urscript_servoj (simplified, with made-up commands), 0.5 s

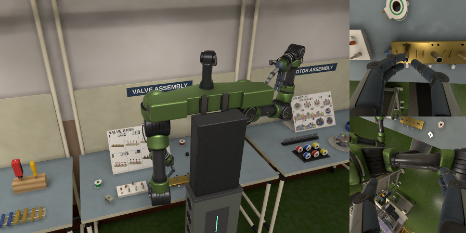R joints 69 68 109 2 111 -2, 163 -449 1515, -18 50 -85, 36 -77 -53, 126, tips 0 -75 146, 12 74 147, -12 74 147. L joints -10 -19 125 38 -100 103, 326 114 900, 0 5 -100, -11 -99 -5, 13, tips 0 15 146, 12 -14 147, -12 -14 147. Torso joints 693. Base. Camera -1059 483 2111, 84 -26 -48, -30 -95 0
right: servoj([1.2081, 1.1852, 1.9037, 0.0424, 1.9413, -0.0377])
right: rq_move(0)
right: set_thumb([0.000, -0.075, 0.146])
right: set_index([0.012, 0.074, 0.147])
right: set_middle([-0.012, 0.074, 0.147])
left: servoj([-0.1826, -0.3236, 2.1779, 0.6603, -1.7532, 1.8020])
left: rq_move(229)
left: set_thumb([0.000, 0.015, 0.146])
left: set_index([0.012, -0.014, 0.147])
left: set_middle([-0.012, -0.014, 0.147])
set_torso([0.693])
set_base([0.000, 0.000, 0.0000])

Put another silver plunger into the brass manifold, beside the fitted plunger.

left: servoj([0.2670, -0.3677, 2.2435, 0.7328, -1.8651, 1.6958])
left: rq_move(225)
left: set_thumb([0.000, 0.016, 0.146])
left: set_index([0.012, -0.015, 0.147])
left: set_middle([-0.012, -0.016, 0.147])
set_base([0.000, 0.000, -0.0004])
